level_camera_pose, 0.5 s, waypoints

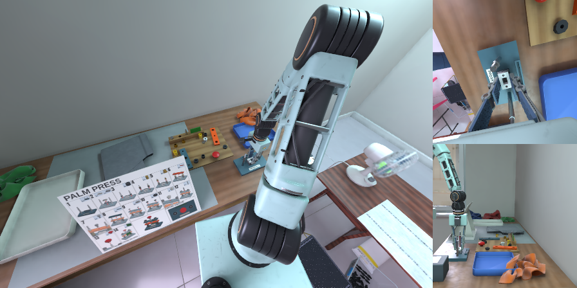R 199 676 445, 0 100 0, -40 0 92, 26. Base. Camera 736, 0 78 63, 100 0 0
R550669361500600500460500592026 B500500500

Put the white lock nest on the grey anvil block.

R550670361500600500460500592000
